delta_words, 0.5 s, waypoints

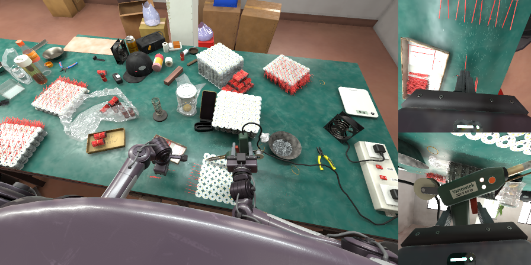R 181 671 352, 17 23 96, -96 26 10, 54. L -153 785 293, -5 100 1, -17 0 -99, 0. Base. Head 12 58. Camera 1567, 0 85 53, 100 0 0

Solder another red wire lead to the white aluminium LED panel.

R left 2 down 1 near 1 tipaway 0 close 9 L right 89 up 5 away 53 tipaway 1 ccw 2 tipleft 5 close 1 B500500500 E500500
